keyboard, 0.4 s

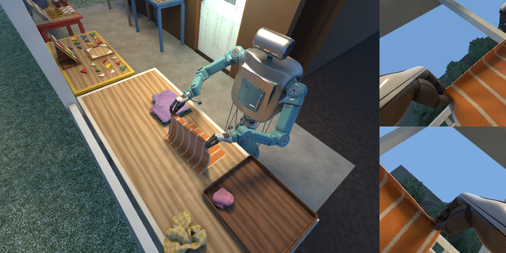R -71 930 884, -52 66 -54, -47 -75 -47, 0, tips 15 37 125, 22 52 126, 3 51 125. L 138 929 627, -70 66 -25, 62 75 22, 0, tips 12 -39 125, 21 -48 125, 9 -51 127. Base. Camera 1970, 3 77 64, 100 -4 0

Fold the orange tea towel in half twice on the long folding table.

R> a56 r8 s43 k3 j3 L> a53 r9 s43 k2 j4
